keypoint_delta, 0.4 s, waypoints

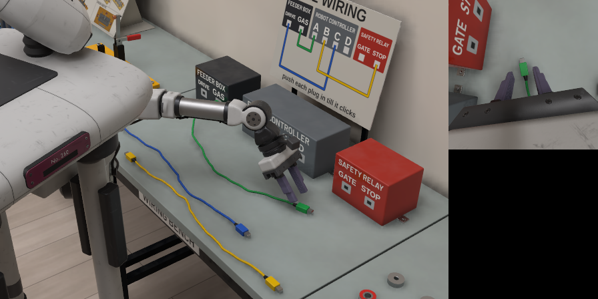R 187 1002 1362, 47 82 -34, -59 0 -81, 40. Base. Camera 1049, 0 54 84, 100 0 0

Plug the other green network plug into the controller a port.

R511526490501501500501501500 B500500500
